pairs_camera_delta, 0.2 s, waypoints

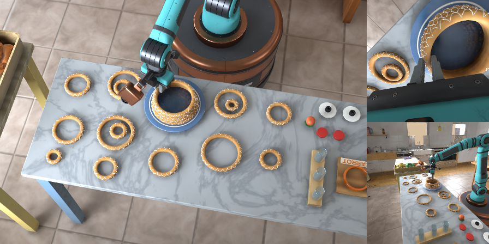R -89 -127 1780, 1 43 90, 83 50 -25, 16. Camera 1620, -1 -43 -90

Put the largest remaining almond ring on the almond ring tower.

position x=+0 y=+1 z=+2 rotation rx=-0.1 ry=+0.1 rz=+0.0 grip=-6
